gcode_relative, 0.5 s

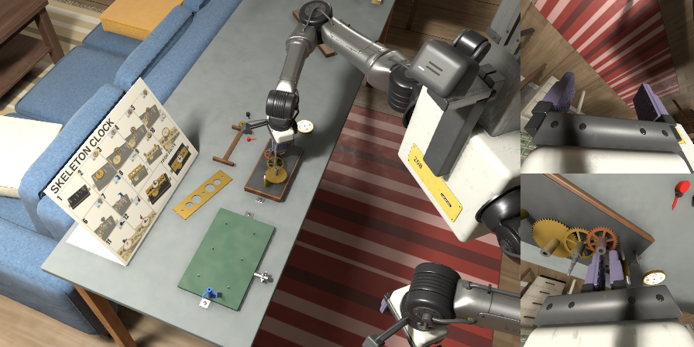R 346 -353 866, -1 2 -100, -5 -100 -2, 11. L 377 311 1086, 0 0 -100, 0 -100 0, 94. Base. Camera 731 486 1946, -22 -56 -80, -93 36 0

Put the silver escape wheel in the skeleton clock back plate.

T1 G91 G1 X-0.1 Y0.0 Z9.8 A0.0 B0.0 C0.0 S26.0
